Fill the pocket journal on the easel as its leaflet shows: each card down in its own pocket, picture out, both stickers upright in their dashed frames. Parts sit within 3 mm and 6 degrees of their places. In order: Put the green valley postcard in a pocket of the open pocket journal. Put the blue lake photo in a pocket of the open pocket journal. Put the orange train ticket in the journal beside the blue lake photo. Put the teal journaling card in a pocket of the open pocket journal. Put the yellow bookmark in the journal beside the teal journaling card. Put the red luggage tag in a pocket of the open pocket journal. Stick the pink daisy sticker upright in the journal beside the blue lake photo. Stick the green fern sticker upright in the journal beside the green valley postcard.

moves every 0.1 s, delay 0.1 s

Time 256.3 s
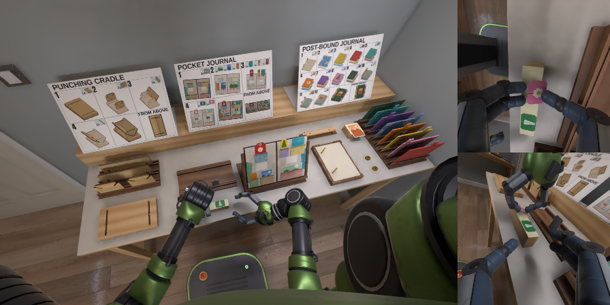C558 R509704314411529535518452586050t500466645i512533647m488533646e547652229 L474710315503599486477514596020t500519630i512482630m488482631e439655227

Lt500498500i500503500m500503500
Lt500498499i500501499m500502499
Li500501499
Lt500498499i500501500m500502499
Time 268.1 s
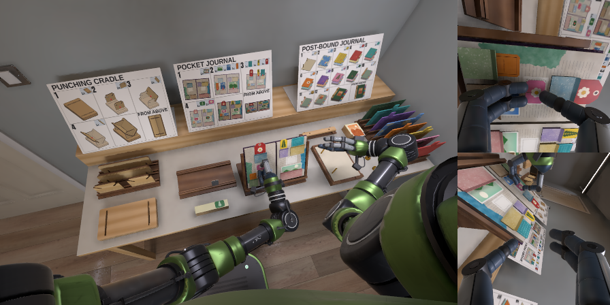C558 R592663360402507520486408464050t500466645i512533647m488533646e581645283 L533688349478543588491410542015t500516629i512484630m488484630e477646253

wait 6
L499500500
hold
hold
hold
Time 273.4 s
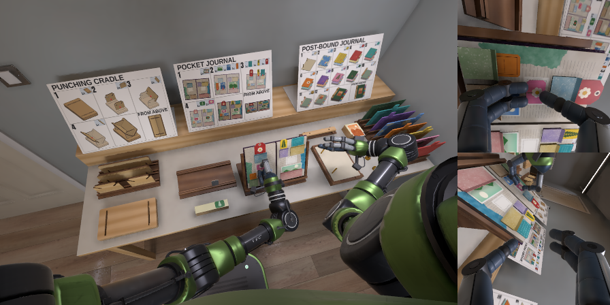C558 R592663360402507520486408464050t500466645i512533647m488533646e581645283 L533688349478543588491410542015t500516628i512484630m488485630e477646254

Li500501500
hold
hold
Rt500504501i500499501m500499501
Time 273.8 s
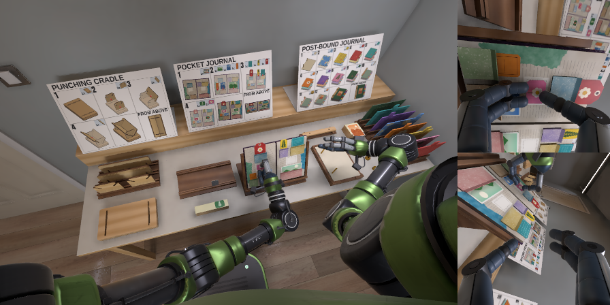C558 R592663360402507520486408464050t500466645i512533647m488533646e581645283 L533688349478543588491410542015t500516628i512484630m488485630e477646254

Rt500519504i500495504m500493503
Rt500541501i500487507m500485508
Rt500557491i500481507m500479508
Rt500553482i500481504m500482505
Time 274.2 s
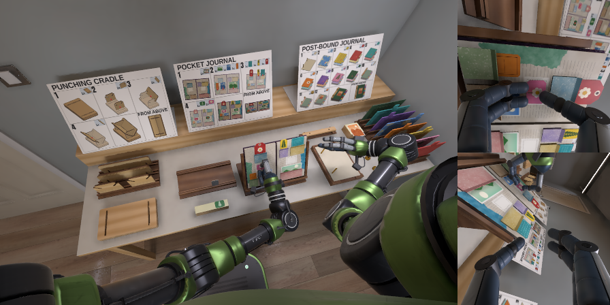C558 R592663360402507520486408464016t500493649i512527653m488526653e581645283 L533688349478543588491410542015t500516628i512485630m488485630e477646254

Rt500534484i500488501
Ri500492500
Rt500511493i500492499m500487497
Rt500507495i500479489m500482491
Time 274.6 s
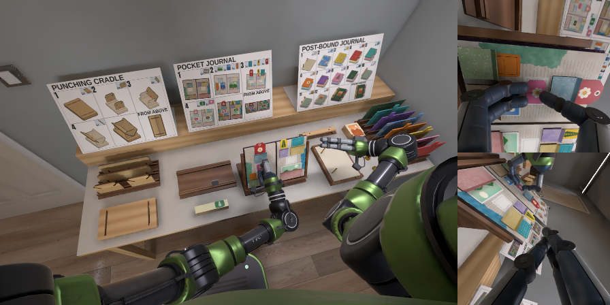C558 R592663360402507520486408464000t500521644i512523657m488523658e581645283 L533688349478543588491410542015t500516628i512485630m488485630e477646254

Rt500494500i500481475m500483475
Rt500485501i500488458m500488458
Rt500482502i500494461m500494460
Ri500498471m500498470
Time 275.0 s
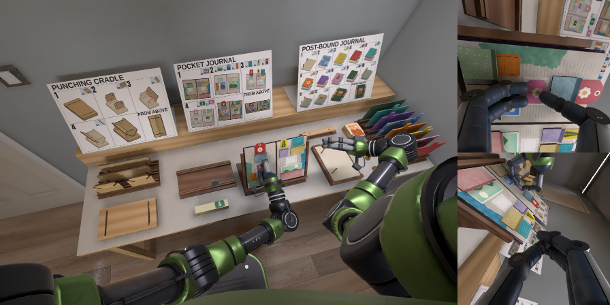C558 R592663360402507520486408464000t500520638i512509630m488509631e581645283 L533688349478543588491410542015t500516628i512485630m488485630e477646254

Rt500480510i500500485m500500485
hold
Rt500478515i500499491m500499491
Rt500476516i500500496m500500496
Rt500459522i500509511m500509511
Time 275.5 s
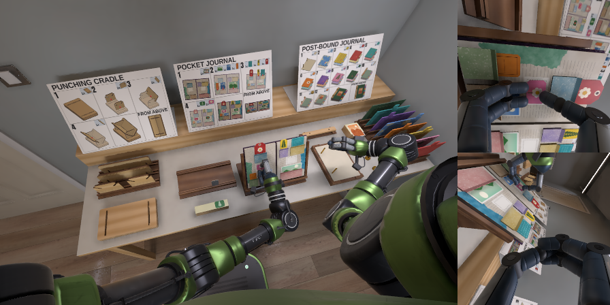C558 R592663360402507520486408464000t500525629i512513621m488513621e581645283 L533688349478543588491410542015t500516628i512485630m488485630e477646254

Rt500432525i500532526m500532526
Rt500414520i500550525m500550525
Rt500413513i500558517m500558517
hold
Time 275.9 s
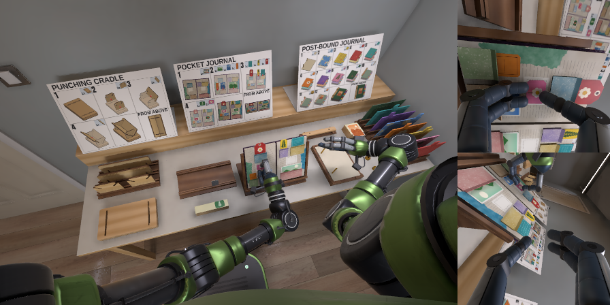C558 R592663360402507520486408464085t500452653i512554649m488554649e581645283 L533688349478543588491410542014t500516628i512485630m488485630e477646254

Rt500473493i500519498m500519498
Ri500509498m500509498
Ri500505499m500505499
R498498499500501500500t500499499i500501500m500501500
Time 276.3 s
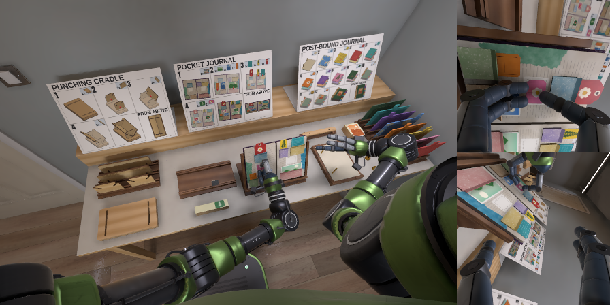C558 R592663360402507520486408464126t500426646i512573647m488573647e581645283 L533688349478543588491410542014t500516628i512485630m488485630e477646254

R496496498499502500500
R494494498498503500500i500499500m500499500
R493492497497506500500
R491490496495509501500
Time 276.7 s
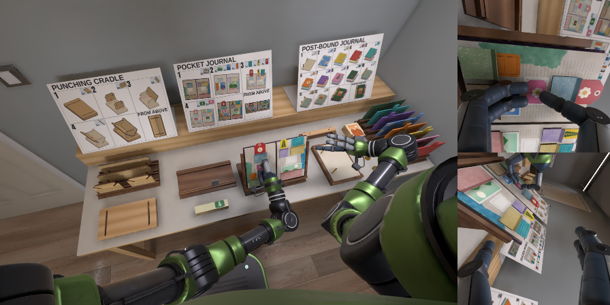C558 R590661360403508523484407466126t500426646i512572647m488573647e579646281 L533688349478543588491410542014t500516628i512485630m488485630e477646254

R489489495493512501500
R488486495492515502500
R486484494492517502500 Lm500501500
R485483493492518502500
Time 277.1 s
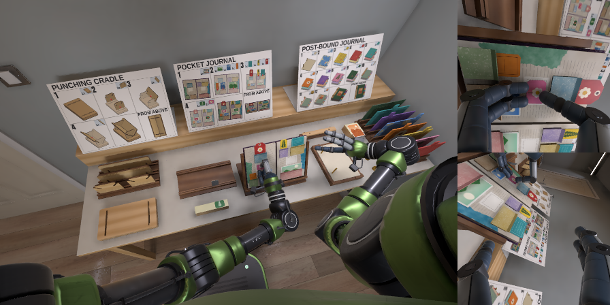C558 R587658359408509537481405477126t500426646i512573647m488573647e573650275 L533688349478543588491410542014t500516628i512485630m488486630e477646254

R485482491492518503500
R484481491493518503500 Lt500498500
R483482492493518504500
R480485493493517504500 Li500501500
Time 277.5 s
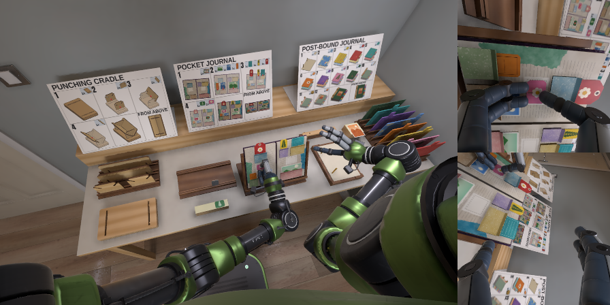C558 R582651357418511557481402491126t500426646i512573647m488573647e565653268 L533688349478543588491410542014t500516629i512485630m488486630e477646254

R478490493492514506500
R475496494491510508500
R472502496489506510500
R470507498488504511500
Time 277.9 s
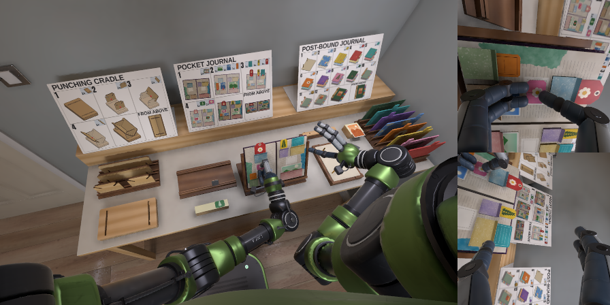C558 R574650356424511565489401504126t500426646i512573647m488573647e558655262 L533688349478543588491410542013t500516629i512485630m488486630e477646254

R469512498487503511500
R468515498486502511500 Lt500498499i500502499m500502500
R467518497486501510500
R467519496486501510500
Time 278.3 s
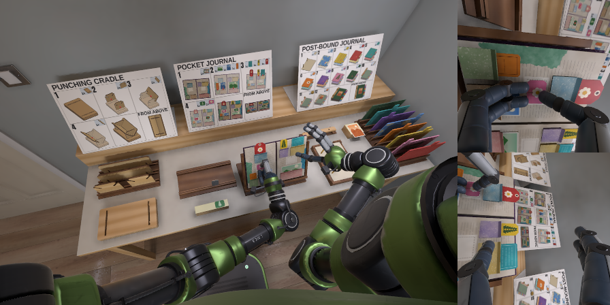C558 R565655356425511565500402517126t500426646i512573647m488573647e555655258 L533688349478543588491410542013t500515629i512485630m488486630e477646254

R468520495485502509500
R470519495485502508500
R472518494485502507500
R475516494487501506500
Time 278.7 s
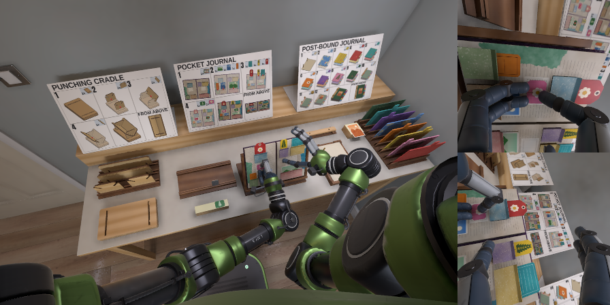C558 R555661355425515565510406534126t500426646i512573647m488573647e551655255 L533688349478543588491410542013t500515629i512485630m488486630e477646254

R479513494489501505500
R482510494492500504500
R486508495494500502500
R489506496
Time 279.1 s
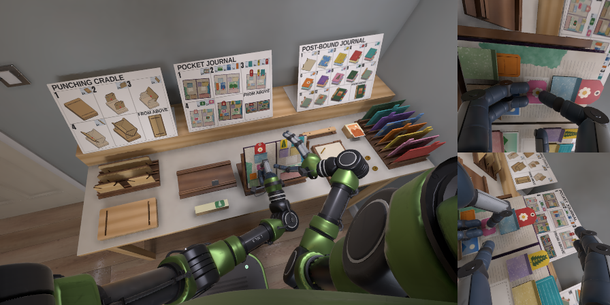C558 R549666353425518563515411543126t500426646i512573647m488573647e550655253 L533688349478543588491410542013t500515629i512485630m488486630e477646254

R494503497498500501500
R497501498
hold
hold
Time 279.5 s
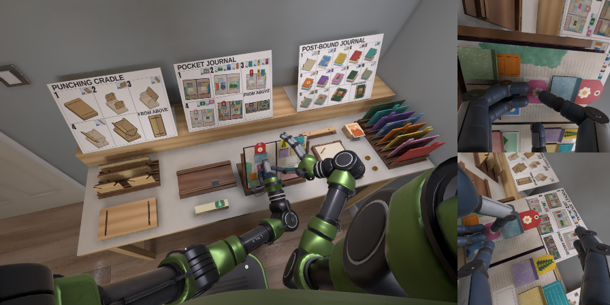C558 R548667353425518563516412545126t500426646i512573647m488573647e550655252 L533688349478543588491410542013t500515629i512485630m488486630e477646254

R497500499
R496500499
R494501500
R494501500
R493501501
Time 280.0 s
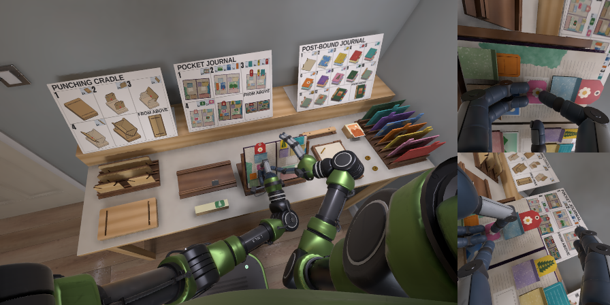C558 R546667353424518563516412545126t500426646i512573647m488573647e550655252 L533688349478543588491410542013t500515629i512485630m488486630e477646254

R493502501
R492502502
R492502502
R492502501
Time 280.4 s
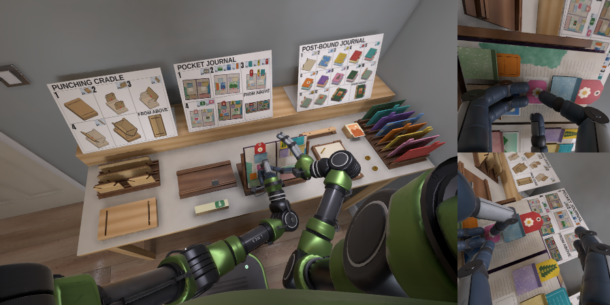C558 R545668354425518563516412545126t500426646i512573647m488573647e549655251 L533688349478543588491410542013t500515629i512485630m488486630e477646254

R492502500
R493501500
R494501500
R496500500
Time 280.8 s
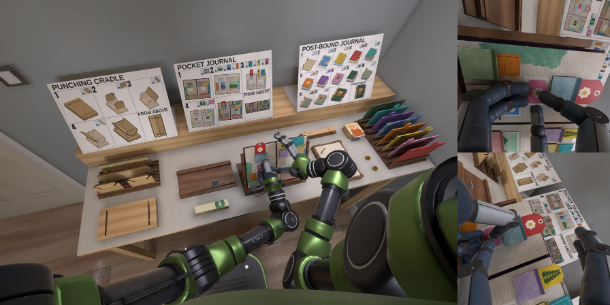C558 R542669354425518563516412545126t500426646i512573647m488573647e549655251 L533688349478543588491410542013t500515629i512485630m488486630e477646254

hold
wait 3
R499499500
hold
R498500501
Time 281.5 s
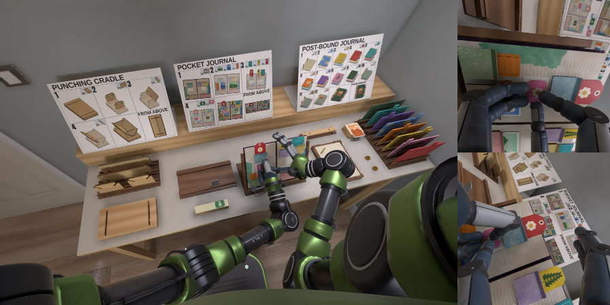C558 R542669355425518563516412545126t500426646i512573647m488573647e549655251 L533688349478543588491410542013t500515629i512485630m488486630e477646254

R498501501
R498501501
R499500501
hold
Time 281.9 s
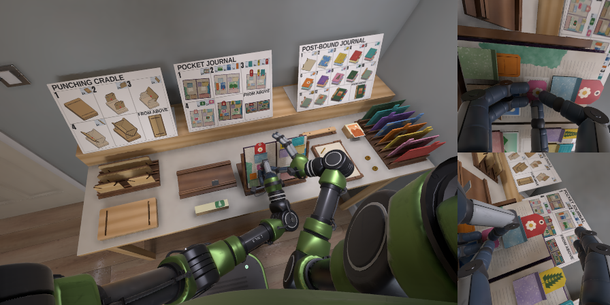C558 R541669355424518563516412545126t500426646i512573647m488573647e550655251 L533688349478543588491410542013t500515629i512485630m488486630e477646254

R499499500
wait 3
R499500500
hold
R498500500
hold
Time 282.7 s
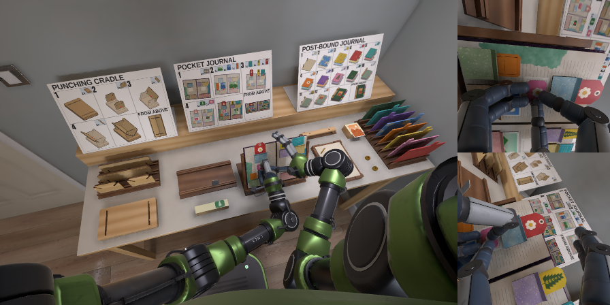C558 R541669356424519563516412545126t500426646i512573647m488573647e550655251 L533688349478543588491410542013t500515629i512485630m488486630e477646254

hold
hold
R499500500
hold
hold
R499501501
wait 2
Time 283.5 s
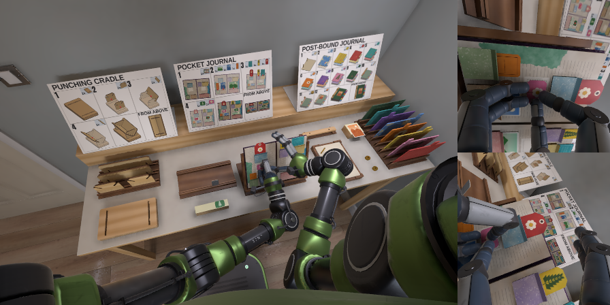C558 R541670356424519563516413546126t500426646i512573647m488573647e550655252 L533688350478543588491410542013t500515629i512485630m488486630e477646254

Rt500499499
R499500500
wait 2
R499500500
R499500501 Li500501500
Lt500501500i500500499m500500499
R499501501 L500499500t500503500i500497500m500497500
R499501502t500500501 L500498500t500505500i500496500m500495500
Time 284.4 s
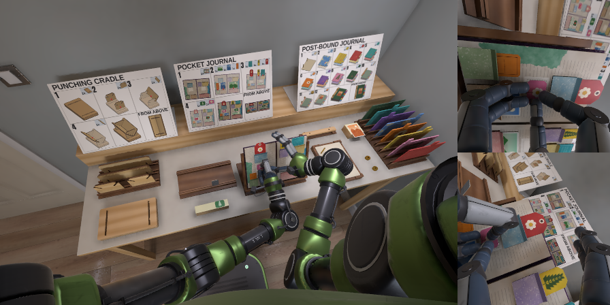C558 R541670357424519563516413546126t500425645i512573647m488573647e550655252 L533688350478543588491410542014t500517629i512485630m488486630e478646254

L500498499t500504501i500496501m500494501
hold
Lm500495500
Rt500502501 Li500499500
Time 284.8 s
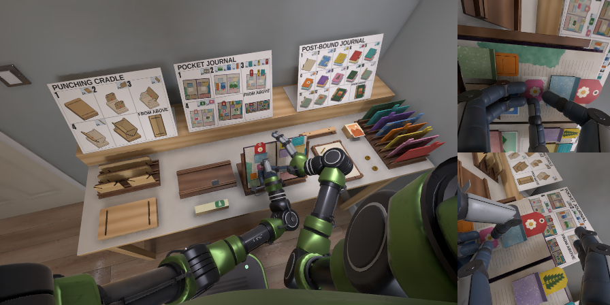C558 R541670357424519562516413546126t500424645i512573647m488573647e550655253 L533688350478543588491410542022t500520630i512481631m488482631e478646254

hold
Rt500503501 Lm500496500
Lm500495500
Lm500495501
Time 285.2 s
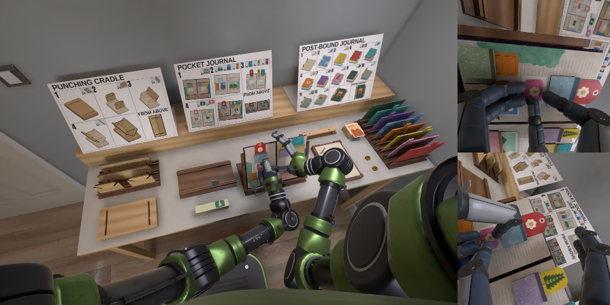C558 R541670357424520562516413547126t500424645i512573647m488573647e550655253 L533688350478543588491410542022t500520630i512481630m488482630e478646254

Rt500504501
hold
hold
Li500499501m500495501
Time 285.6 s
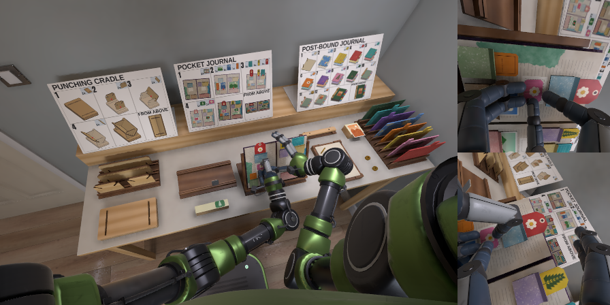C558 R541670357424520562516413547126t500425645i512573647m488573647e550655253 L533688350478543588491410542022t500520630i512481630m488481630e478646254

Rt500504502 L499500497
R498499502t500505502
L500500496i500499500m500495501
R498498502 L500501495
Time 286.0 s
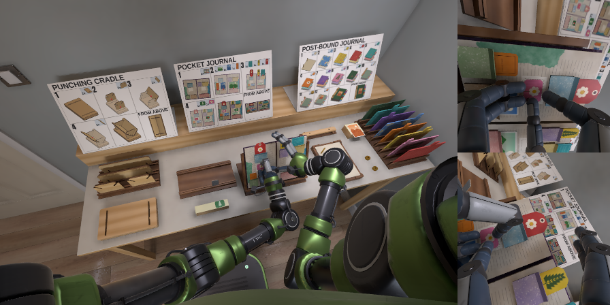C558 R541670357424520562516413547126t500425645i512573647m488573647e550655253 L533687350478543588491410542023t500520630i512480631m488481631e478646254

hold
Rt500506502 L500502495
Rt500504502 Lt500502500i500499500m500496500
L499501498m500500499
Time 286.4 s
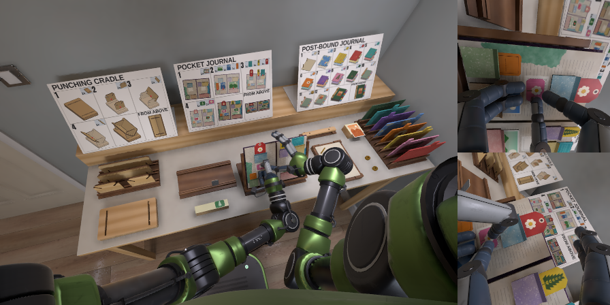C558 R541670357424520562516413546126t500426645i512573647m488573647e550655253 L533688349478543588491410542026t500521630i512479631m488476631e477646254

Lm500502500
L500501499m500502500
Lm500502500
hold
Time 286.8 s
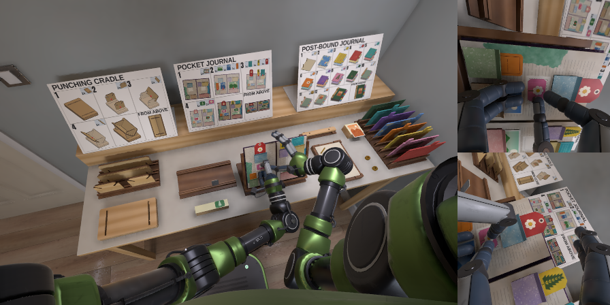C558 R541670357424520562516413546126t500426646i512573647m488573647e550655253 L533688349478543588491410542027t500522630i512479631m488478631e478646254

Rt500504501
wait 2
L499499499
R499499500 L499499498
R500498499 L499498497
R500497497t500504502 L500498496
R500497496 L500498496
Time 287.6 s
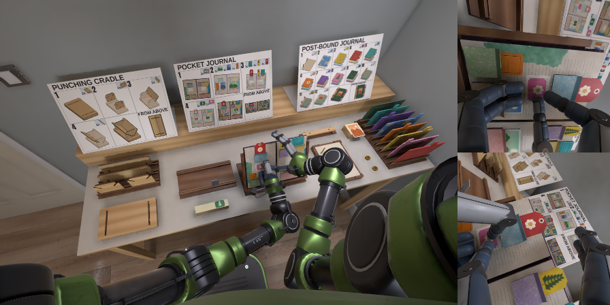C558 R541669357424519562516413546126t500427645i512573647m488573647e550655253 L533688348478543588491410542027t500522630i512479631m488479631e477646253

R500497496 L500498496
R501497496t500499500 L499498496
R501497496t500497499 L499497496
R502498496 L499497496
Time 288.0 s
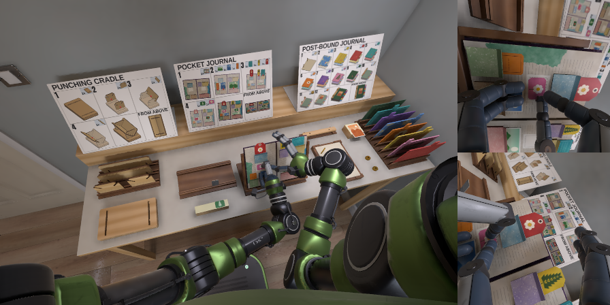C558 R542669356425519563516412545126t500428647i512573647m488573647e550655251 L534688347478543588491410542027t500522630i512479631m488479631e477647252

R501498496t500498499 L499497496
R501498496
R501498497 L499498497
hold
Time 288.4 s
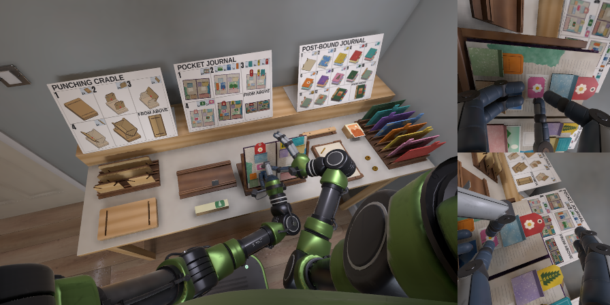C558 R543668355425518563516412545126t500426646i512573647m488573647e550655251 L534687346478543588491410542027t500522630i512479631m488479631e476647252

hold
L499499499
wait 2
R501499498 L498498496
R504498497 L497496493t500501500i500499500m500499500
R508497496 L495493489
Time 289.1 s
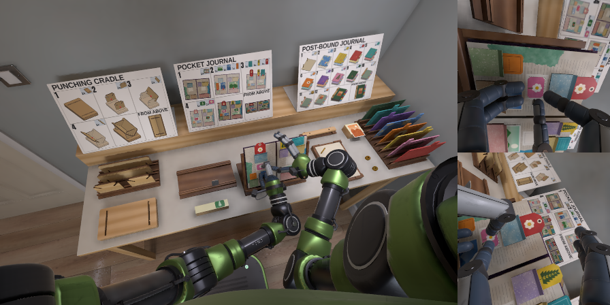C558 R543668355424518563516412545126t500426646i512573647m488573647e550655251 L533687346478543588491410542027t500522630i512479631m488479631e476647251

R511495496 L493492486t500503500i500496500m500497500
R513495495 L489491483
R513495494 L484491481t500503500m500497500
R514496493 L477494481497498500500t500503500i500497500m500497500
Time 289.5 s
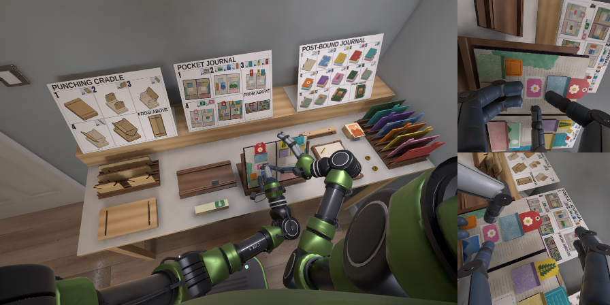C558 R547667353425518563516412545126t500426646i512573647m488573647e550655252 L530684341479543588491410542033t500526630i512475631m488476631e470650248

R513497492 L471498482493495499500t500503500i500497500m500496500
R511497493 L466504483489492498500t500503500i500497500
R509498494 L464508485486490498500t500503499i500497499m500497499
L463511485485489498500t500503499i500497499m500497499
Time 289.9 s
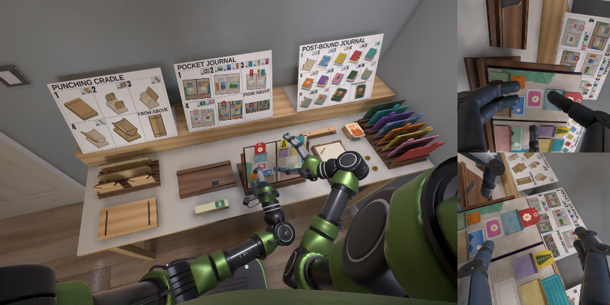C558 R551666352424518563516412545126t500426646i512573647m488573647e550655253 L522685336475550583487414549040t500529630i512472631m488472631e462653244

R503499497 L464512485484489497500t500503500i500497500m500497500
R500499498 L466513485484490497500t500503500i500497500m500497500
L468512484483491496500t500504503i500496503m500496503
L470512484483492496500
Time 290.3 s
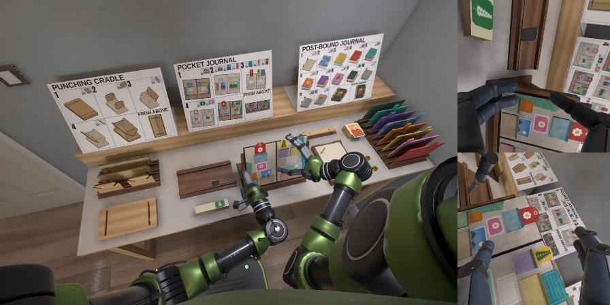C558 R553666351424518563516412545126t500426646i512573647m488573647e550655253 L510689331468565569478424562047t500532630i512469631m488469631e456654241

L472512484482493496500t500503504i500497504m500496504
L475511485482494496500t500503503i500498503m500497503
L477511487482495495500t500504505i500496505m500497505
L480510487482496494500
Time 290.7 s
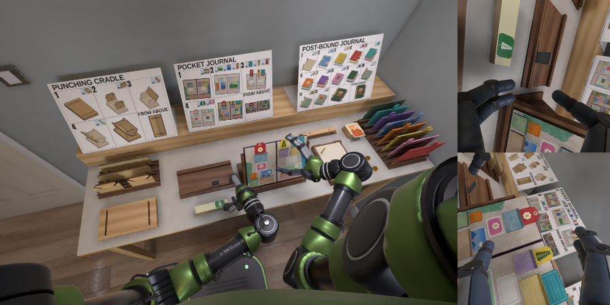C558 R553666351424518563516412545126t500426646i512573647m488573647e550655253 L501694325467580549469441575057t500538635i512464636m488463636e451655240

L482509488482497494500t500503505i500496505m500497505
L484508488482498494500
L486507488482499493500t500503505i500497505m500496505
L489505489482500492500
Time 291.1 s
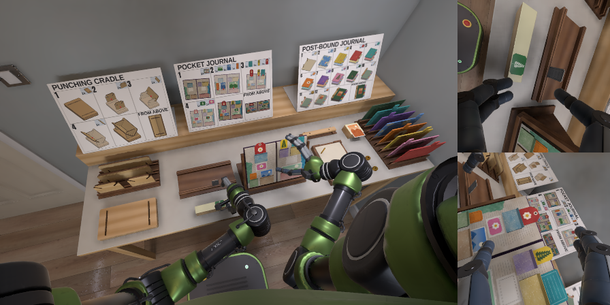C558 R552666351424518563516412545126t500426646i512573647m488573647e550655253 L496697322471590533464458583064t500541640i512459641m488460641e448655238

L491503489483501492500t500503504i500497505m500497505
L492501490483503491500t500503503
L493499490484504490500t500504502i500497502m500497502
L494497491484505490500
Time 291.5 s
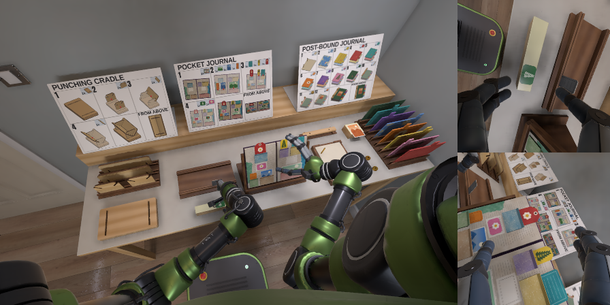C558 R553666351424518563516412545126t500426646i512573647m488573647e550655253 L493699318480597514462479590072t500545645i512456646m488456646e446655237

L496496491485506490500t500503500i500497500m500497500
L496494490486507489500t500503500i500497500m500497500
L497492489487508489500t500503500i500496500m500496500
L497493489488509489500t500503500
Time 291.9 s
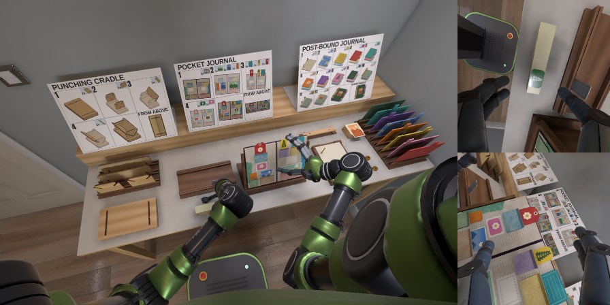C558 R553666351425518563516412545126t500426646i512573647m488573647e551655253 L492697315492600499467499594079t500549645i512453647m488453647e444655236

L497496491489508489500
L498503493492506492500
L498510494i500499500m500499500
L499516496498502498500
